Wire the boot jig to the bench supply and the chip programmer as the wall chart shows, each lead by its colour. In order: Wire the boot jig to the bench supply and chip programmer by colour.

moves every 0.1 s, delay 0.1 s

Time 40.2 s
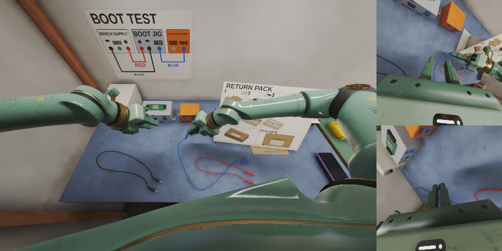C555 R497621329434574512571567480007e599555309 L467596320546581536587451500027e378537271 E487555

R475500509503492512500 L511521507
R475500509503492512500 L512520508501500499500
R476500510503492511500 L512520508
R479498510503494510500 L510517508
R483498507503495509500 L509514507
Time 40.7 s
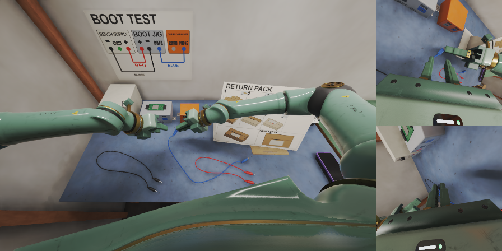C555 R483621335419558504558581494007e590560313 L473608324548580537586449498027e384546276 E487555

R488498504502496507500 L507510505
R491498503501497505500 L505507503
R495498501 L501503501
L500501500
hold
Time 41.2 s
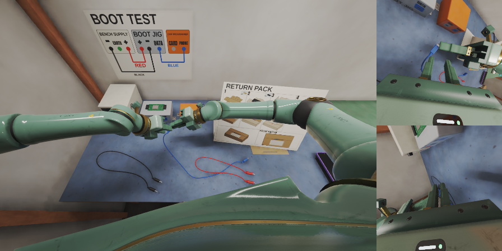C555 R478620337414550501550586499007e588566310 L475612326548580537586449498027e386549277 E487555

hold
R500500500
hold
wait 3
L500501500501502500500
L499502501502505500500
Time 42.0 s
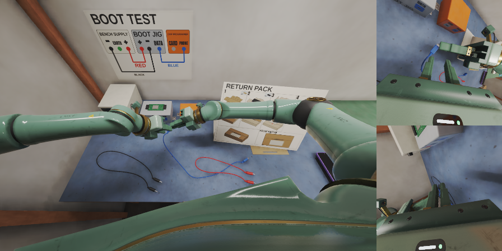C555 R478620337414550501550586499007e588567310 L475612326548580537586449498027e386549277 E487555

L498503502502507501500
L497504503503510501500
L498506503504513501500e500493502
L497507504504515501500
L497507504504516501500
